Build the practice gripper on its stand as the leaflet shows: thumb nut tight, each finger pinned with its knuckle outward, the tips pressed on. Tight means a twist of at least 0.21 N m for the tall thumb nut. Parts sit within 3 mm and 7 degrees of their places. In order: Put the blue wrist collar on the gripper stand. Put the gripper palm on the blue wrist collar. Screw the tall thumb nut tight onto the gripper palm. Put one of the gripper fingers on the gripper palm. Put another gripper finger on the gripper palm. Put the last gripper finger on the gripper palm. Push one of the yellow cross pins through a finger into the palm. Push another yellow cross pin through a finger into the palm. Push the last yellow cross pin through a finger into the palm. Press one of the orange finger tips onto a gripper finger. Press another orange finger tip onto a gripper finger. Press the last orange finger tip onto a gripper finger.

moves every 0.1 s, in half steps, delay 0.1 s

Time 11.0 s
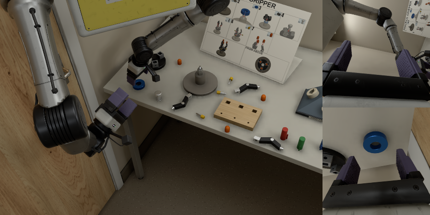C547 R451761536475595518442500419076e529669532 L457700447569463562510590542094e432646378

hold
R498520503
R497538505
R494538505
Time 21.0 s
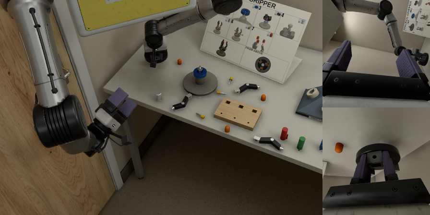C547 R473753561497594533400500492027e543668530 L457700447569463562510590542094e432646378

R574452437498536499500
R576462434500538500500
R580472429500538500500
R582478428501538498500
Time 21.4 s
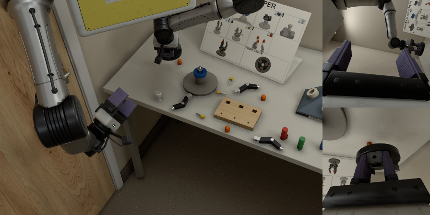C547 R490741546506595532402500521027e564664520 L457700447569463562510590542094e432646378

R581484430501534498500
R579488433501530498500
R571494440501524498500
R556498452503518500500
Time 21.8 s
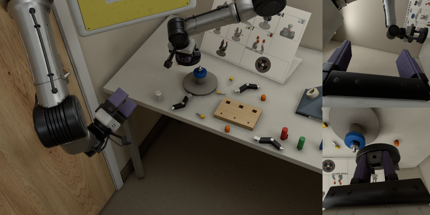C547 R506738533514594530409500542027e574661512 L457700447569463562510590542094e432646378

R534510470503510500500
R516522484
R505518493
hold
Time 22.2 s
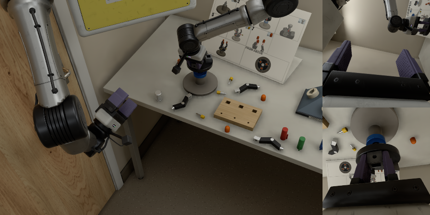C547 R514741525517594530413500549027e579659507 L457700447569463562510590542094e432646378

hold
hold
R499512502
R499524502501502498500
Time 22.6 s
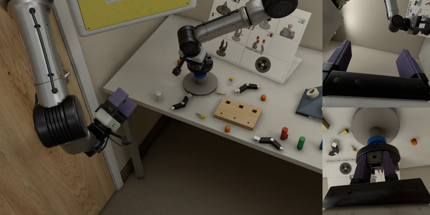C547 R514742525517594530413500549027e579660507 L457700447569463562510590542094e432646378

R499522502
R500514500500500500500
R502510501
R500508500
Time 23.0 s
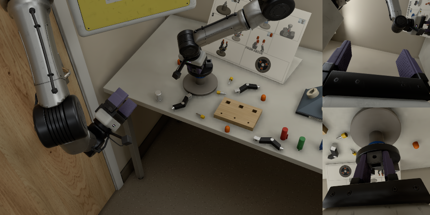C547 R514746525517594530413500550027e577661506 L457700447569463562510590542094e432646378

R499504502
hold
hold
R500500500
hold
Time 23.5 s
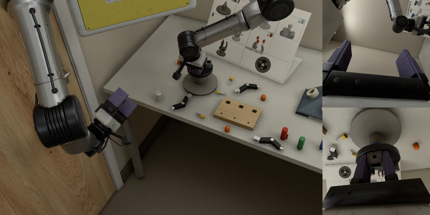C547 R514747525517594529413500550027e576661506 L457700447569463562510590542094e432646378

R500504500
R500508500
R500510500
R500508500
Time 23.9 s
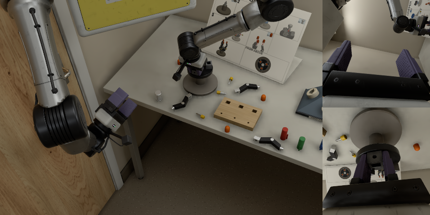C547 R514748525517594529413500550027e576662506 L457700447569463562510590542094e432646378

R500504500
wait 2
R500500500500500500510
R500500500500500500507
hold
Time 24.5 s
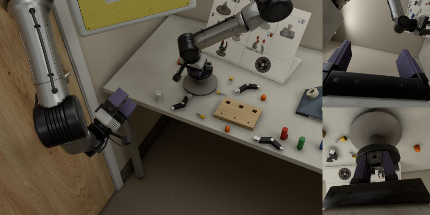C547 R514749525517594529413500550027e575662506 L457700447569463562510590542094e432646378

hold
hold
hold
R496482495
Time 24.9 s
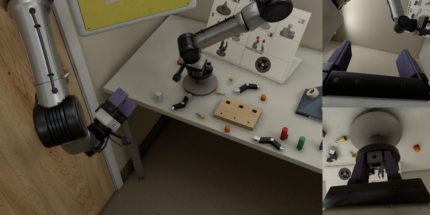C547 R514749525517594530413500550034e575662506 L457700447569463562510590542094e432646378

R493466490500500500516
R482458485497498500500
R462462481494494501500
R430482478487482501500
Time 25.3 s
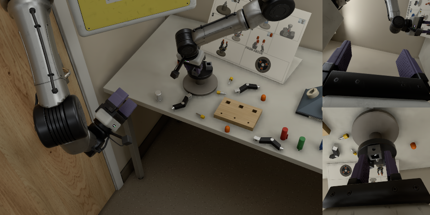C547 R510741522516595528412501548041e576662506 L457700447569463562511590542094e432646378

R406504478479472502500
R394520477475464504500
R396528478473460508500
R405540479473460508500
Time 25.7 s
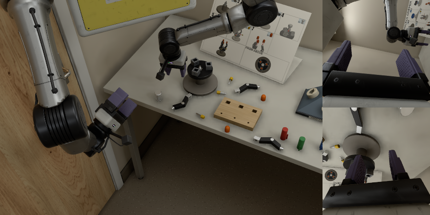C547 R489744517508599514403504524050e561669511 L457700447569463562510590542094e432646378

R415548482476464510500
R436552484481472509500
R459550488488480506500
R479532495495490504500
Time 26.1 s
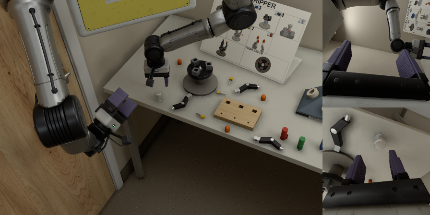C547 R474755514501600501400501502050e548674514 L457700447569463562510590542094e432646378

hold
hold
R502500501
R500504500
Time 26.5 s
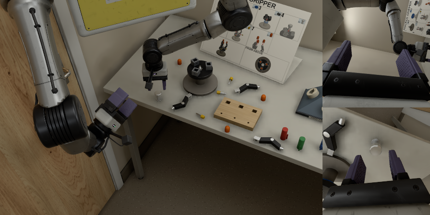C547 R473757514500600500400500501050e546674514 L457700447569463562510590542094e432646378

R502518501
R503532500
R503536500
R500530500500500500489
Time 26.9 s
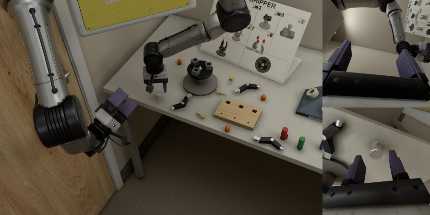C547 R474762514500600500400500501050e544675513 L457700447569463562510590542094e432646378

R500526500
R500524500
R500516500
R500504500
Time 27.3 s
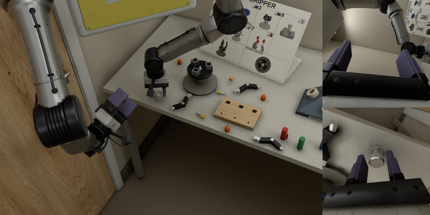C547 R474767514500600500400500501039e542676512 L457700447569463562510590542094e432646378

hold
R502500501500500500478
hold
R500500500
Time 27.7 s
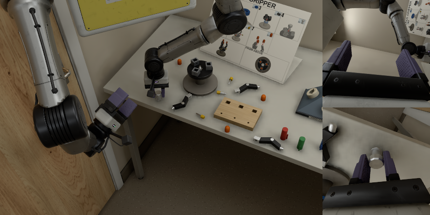C547 R474767514500600500400500501029e542676512 L457700447569463562510590542094e432646378

hold
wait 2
R500478500
R502452501500498500500
R514430508500488500500
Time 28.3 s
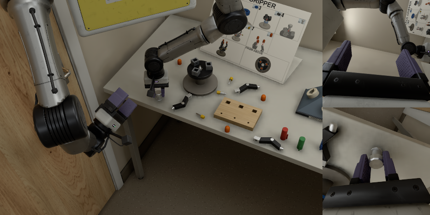C547 R474764514500600500400500501028e545675513 L457700447569463562510590542094e432646378

R528418512498476499500
R545418519498464499500
R557428523500458500500
R571440528500454500500
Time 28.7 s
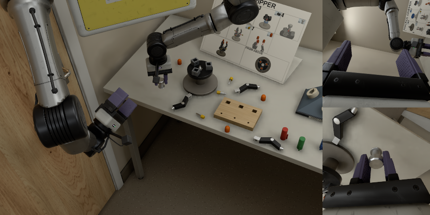C547 R481747517500600500402500480028e557667522 L457700447569463562510590542094e432646378

R579450531498450499500
R583462534498450499500
R585470536500452500500
R588478535500454500500
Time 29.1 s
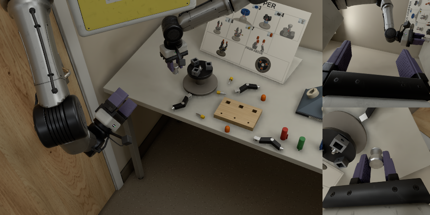C547 R497737524500600500415500447028e572653530 L457700447569463562510590542094e432646378

R586486534500460500500
R574492530500470500500
R559498524498480499500
R536510515500488500500
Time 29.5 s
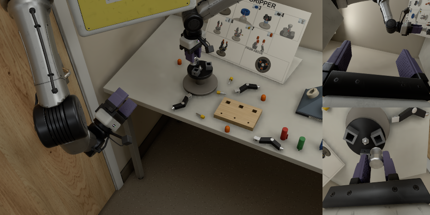C547 R513734530500600500431500428028e581643532 L457700447569463562510590542094e432646378

R517522507
R504518501
hold
hold
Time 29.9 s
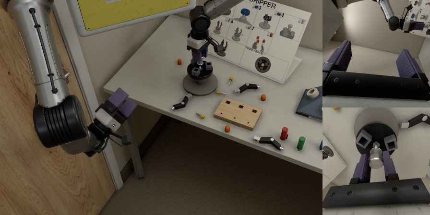C547 R518737532500600500435500424028e583641532 L457700447569463562510590542094e432646378

hold
R501512498
R501522498
R498522499
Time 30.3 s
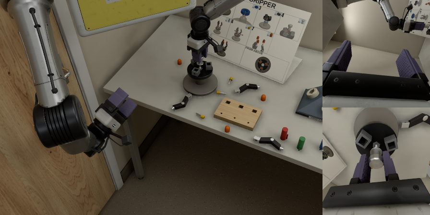C547 R518739532500600500435500424028e582643532 L457700447569463562510590542094e432646378

R499514502
R502510501
R500508500
R498506499
